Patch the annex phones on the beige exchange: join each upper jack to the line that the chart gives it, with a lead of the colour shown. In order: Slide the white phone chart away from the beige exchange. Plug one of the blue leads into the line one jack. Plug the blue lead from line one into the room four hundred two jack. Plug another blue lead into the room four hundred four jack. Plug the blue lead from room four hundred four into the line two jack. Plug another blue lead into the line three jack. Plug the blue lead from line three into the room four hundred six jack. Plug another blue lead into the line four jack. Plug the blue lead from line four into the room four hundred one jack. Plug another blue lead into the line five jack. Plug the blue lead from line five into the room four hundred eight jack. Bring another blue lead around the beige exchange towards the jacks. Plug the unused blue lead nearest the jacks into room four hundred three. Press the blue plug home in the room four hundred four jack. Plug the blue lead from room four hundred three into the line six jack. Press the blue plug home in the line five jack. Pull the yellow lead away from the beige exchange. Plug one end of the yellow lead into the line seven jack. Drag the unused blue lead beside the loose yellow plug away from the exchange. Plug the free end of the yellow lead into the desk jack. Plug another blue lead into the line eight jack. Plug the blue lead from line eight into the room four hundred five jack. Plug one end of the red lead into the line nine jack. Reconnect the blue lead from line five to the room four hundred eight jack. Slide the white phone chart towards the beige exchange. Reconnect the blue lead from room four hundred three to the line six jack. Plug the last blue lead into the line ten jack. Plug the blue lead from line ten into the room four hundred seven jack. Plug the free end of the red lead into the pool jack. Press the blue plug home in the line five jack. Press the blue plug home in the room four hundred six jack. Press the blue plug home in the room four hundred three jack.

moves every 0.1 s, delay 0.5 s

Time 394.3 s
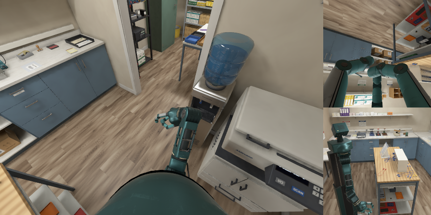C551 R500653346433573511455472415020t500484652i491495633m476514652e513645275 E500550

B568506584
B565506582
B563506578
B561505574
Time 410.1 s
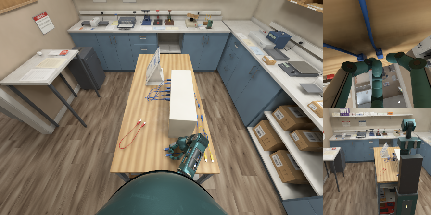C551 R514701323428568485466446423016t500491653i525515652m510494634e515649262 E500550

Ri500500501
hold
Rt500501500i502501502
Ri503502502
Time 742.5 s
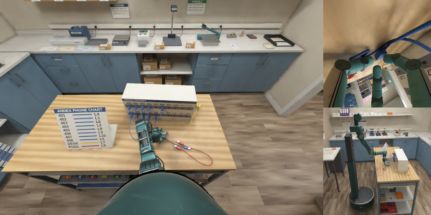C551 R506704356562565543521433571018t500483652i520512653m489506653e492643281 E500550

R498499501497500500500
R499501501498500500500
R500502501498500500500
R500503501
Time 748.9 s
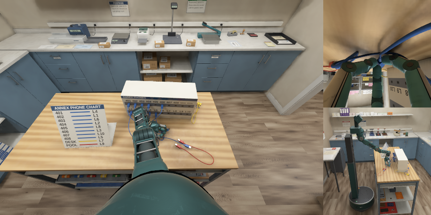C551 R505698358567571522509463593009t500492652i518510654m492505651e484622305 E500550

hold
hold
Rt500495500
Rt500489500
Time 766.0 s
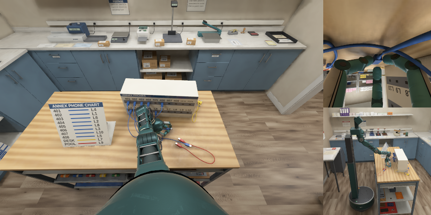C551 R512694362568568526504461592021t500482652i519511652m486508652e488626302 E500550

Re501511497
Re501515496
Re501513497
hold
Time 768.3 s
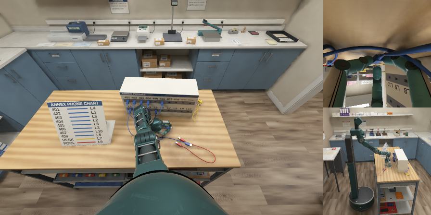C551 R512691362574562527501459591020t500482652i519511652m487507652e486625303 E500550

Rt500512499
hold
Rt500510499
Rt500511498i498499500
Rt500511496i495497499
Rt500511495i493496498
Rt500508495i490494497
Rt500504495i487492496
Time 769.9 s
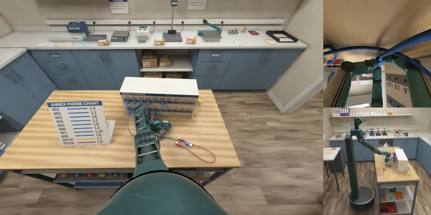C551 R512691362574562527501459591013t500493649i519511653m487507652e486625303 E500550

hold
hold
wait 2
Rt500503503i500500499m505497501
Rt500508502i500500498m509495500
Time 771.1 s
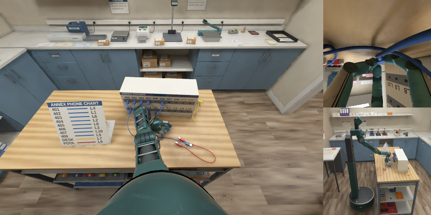C551 R512691362574562527501459591010t500494653i521512653m492505654e486625303 E500550

Rt500493495i491495501
Rt500498496i491495500
Rt500504498i491495498m503498499
Ri494497495m503498499
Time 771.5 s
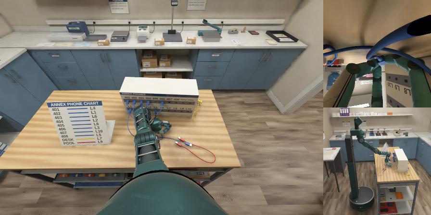C551 R512691362574562527501459591011t500495653i521512651m490506653e486625303 E500550

Ri507504498m500500501
Ri509505499m499501500
Ri507504501
Ri502501501
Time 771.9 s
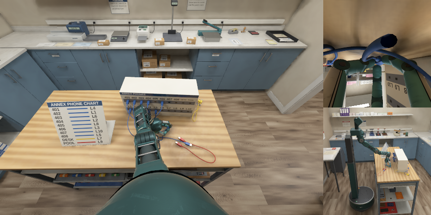C551 R512691362574562527501459591012t500486648i515509654m491505653e486625303 E500550

Ri500500501
hold
hold
hold
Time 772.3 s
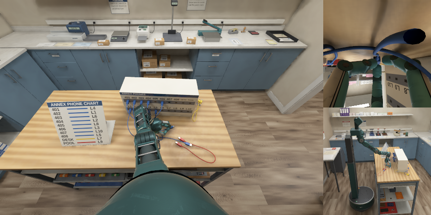C551 R512691362574562527501459591010t500491648i518511651m492505652e486625303 E500550

hold
Rt500491504m495503500
hold
hold
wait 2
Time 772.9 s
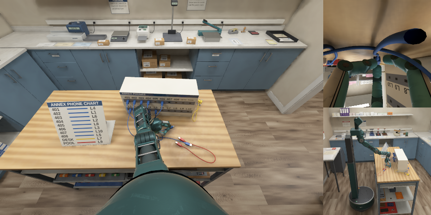C551 R512691362574562527501459591011t500491648i519511652m491505652e486625303 E500550

hold
hold
hold
hold
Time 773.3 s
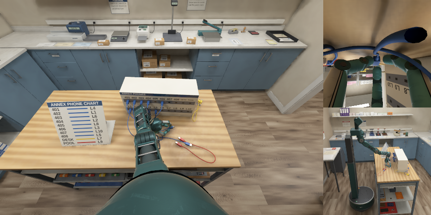C551 R512691362574562527501459591020t500483652i519511652m487508652e486625303 E500550

Rt500498500i498499500m503498500
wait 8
R500500500500502501500
R501499500500503502500
R503498501500503502500
R504499502499502502500
R505500502499502504500
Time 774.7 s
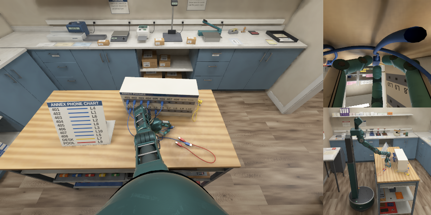C551 R512691362574562527501459591018t500481652i517510652m489506652e486625303 E500550

R506500502498503506500
R505500501498502508500
R504499501498501509500
R503500500498501510500
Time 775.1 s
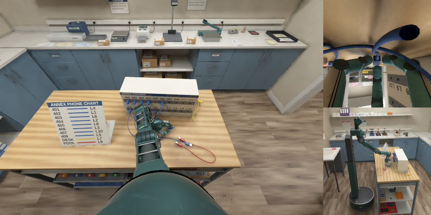C551 R513691362573564525505460591018t500481652i517510652m489506652e486624304 E500550

R503500501498501509500
R502500500498500505500
R501500500499500502500
R500500500
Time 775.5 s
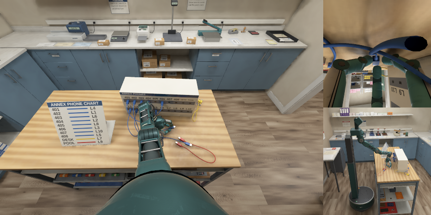C551 R514691363567571521511463592018t500481652i517510652m489506652e489622306 E500550

hold
Rt500499501
hold
hold
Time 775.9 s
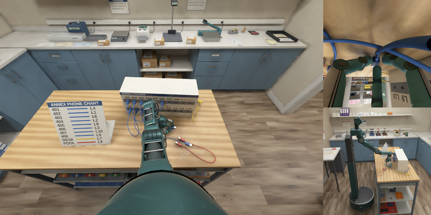C551 R515691363560578519515467593018t500481652i517510652m489506652e492623305 E500550

R499500500501501497500
R498500500501501494500
R497501499502502492500
R497501499502502492500t500499500
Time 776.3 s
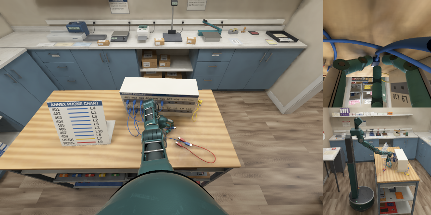C551 R515691363560578518515466593018t500481652i517510652m489506652e493623305 E500550

R499500499502502493500
R501500500501502495500e495491508
R503500500501502497500
R505500501
R505500500
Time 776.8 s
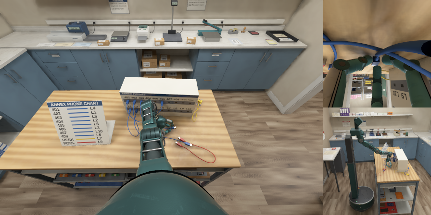C551 R515691363566573519514464592018t500481653i517510652m489506652e490622306 E500550

R504500500t500501500
hold
hold
hold
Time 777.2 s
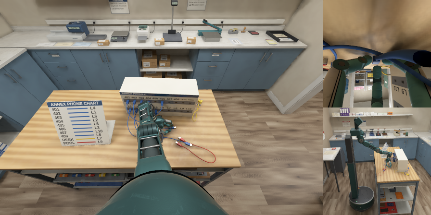C551 R515691362572567519513461591018t500480652i517510652m489506652e488619309 E500550

R502501500
R503501500
Rt500499500
Rt500498500
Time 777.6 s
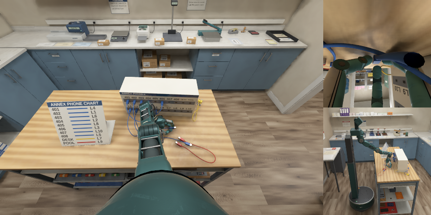C551 R517691363572567518513460591018t500481652i517510652m489506652e489619308 E500550

Rt500497501
Rt500497501
Rt500507501
Rt500510502
hold
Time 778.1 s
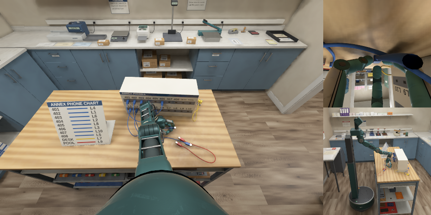C551 R517691363572567518513461591017t500481652i517510652m489506652e490619309 E500550

Rt500506500
Rt500505500
Ri497498500
Ri496497499
Ri494497498
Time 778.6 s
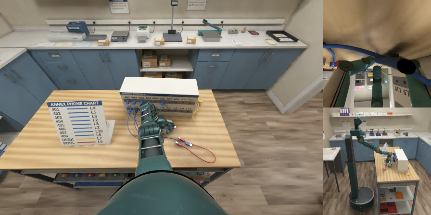C551 R517691363572567518513461591014t500487654i518510653m489506652e490619309 E500550

Ri493496497
hold
hold
hold
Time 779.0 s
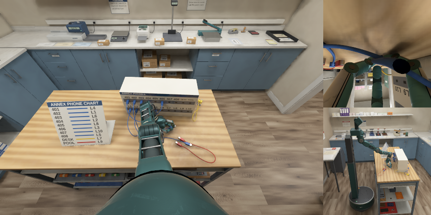C551 R517691363572567518513460591013t500490656i519511653m489506652e490619309 E500550

hold
hold
hold
hold
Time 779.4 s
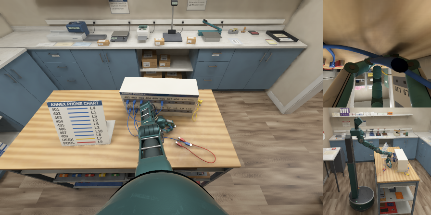C551 R517691363572567518513461591012t500489656i518510653m489506652e490619308 E500550

hold
R501499500
R502498499
R503497499499498500500
R503497499500496500500
R505496498500494500500
R507496496500494500500
R505497497500496500500
hold
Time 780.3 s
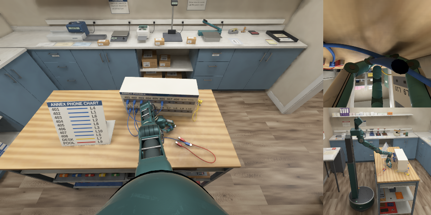C551 R518691362572567518513461591013t500489656i518510653m489506652e490620308 E500550

hold
hold
hold
hold
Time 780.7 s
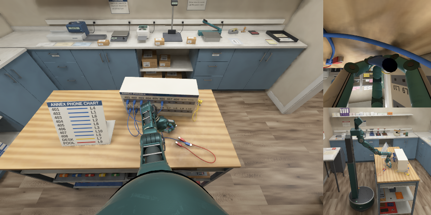C551 R519689362570567523507461592013t500489656i518510653m489506652e492627302 E500550

R500495500e500496500
R500488500e500489500
R500484500e500484500
R500487500e500486500
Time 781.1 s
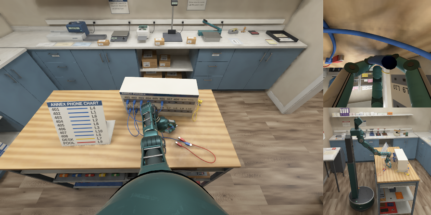C551 R520689361570567524506461592012t500489656i518510653m489506652e492628300 E500550

hold
hold
hold
R501500500
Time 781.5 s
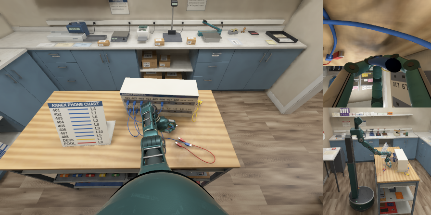C551 R520688362570567524506461592012t500489656i518510653m489506652e492629300 E500550

hold
R500499499
R500495500e500495500
R500491500e500490500
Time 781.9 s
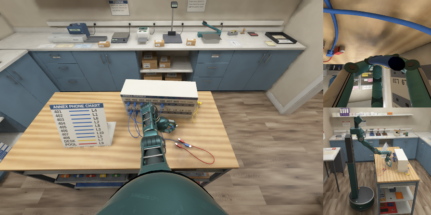C551 R520689362570567524506461592012t500489656i518510653m489506652e492628301 E500550

R500491500
Re500494500
hold
hold
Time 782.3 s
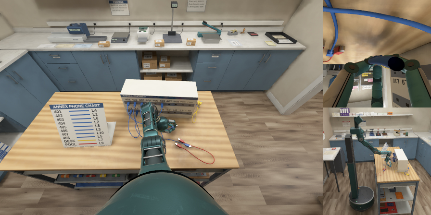C551 R520688361570567524506461592013t500489656i518510653m489506652e492629300 E500550

hold
hold
R500499500501497500500
R500499499502493499500
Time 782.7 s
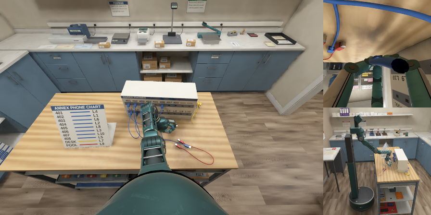C551 R520689361570567524506461592012t500489656i518510653m489506652e492629300 E500550

R500500497503489499500
R500500497503486499500
R500500497502485499500
R500500498502485500500
R499500499501484500500
